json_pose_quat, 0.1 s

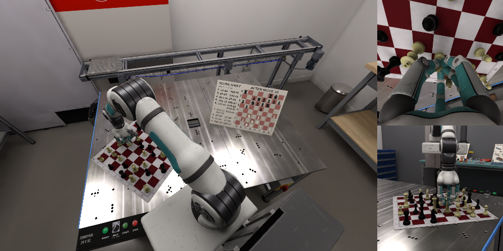R 671 125 56, 0 0 -100, 39 92 0, 8, tips 0 -10 146, 13 -4 145, 6 9 146, -7 14 146, -15 -6 145. Base. Camera 5 144 902, 50 -36 -79, -58 -81 0
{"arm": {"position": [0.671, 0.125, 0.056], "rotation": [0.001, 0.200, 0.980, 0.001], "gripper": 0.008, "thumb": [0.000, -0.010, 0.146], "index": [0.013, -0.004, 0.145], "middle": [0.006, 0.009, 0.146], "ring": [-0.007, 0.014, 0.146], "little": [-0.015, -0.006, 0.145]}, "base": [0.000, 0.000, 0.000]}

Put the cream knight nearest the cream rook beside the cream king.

{"arm": {"position": [0.670, 0.125, 0.052], "thumb": [0.000, -0.011, 0.146], "index": [0.014, -0.004, 0.145], "ring": [-0.008, 0.014, 0.146], "little": [-0.016, -0.006, 0.145]}}
